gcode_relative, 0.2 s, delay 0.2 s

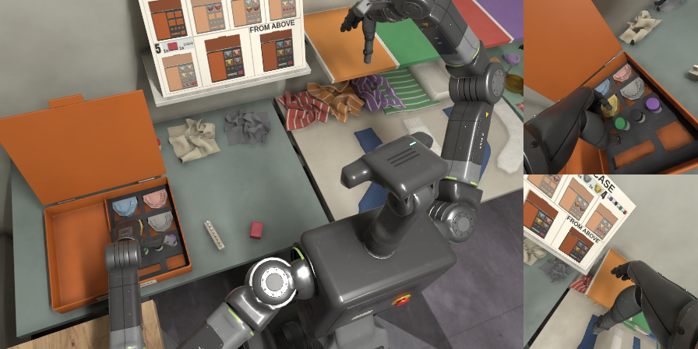R 470 -149 1307, 0 0 -100, 100 0 0, 96, tips 15 -12 123, 21 106 124, 4 106 125, -13 107 122, -28 104 102. L 309 491 882, 1 0 -100, -100 0 -1, 32, tips 15 -14 125, 15 -79 125, 6 -43 74, -10 -41 66, -22 -39 60. Base. Camera -132 360 1901, 46 -23 -86, -34 -94 7

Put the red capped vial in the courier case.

T1 G91 G1 X-0.3 Y0.0 Z0.1
T2 G91 G1 X18.7 Y-32.4 Z8.0 A1.6 B-0.1 C2.2 S32.3
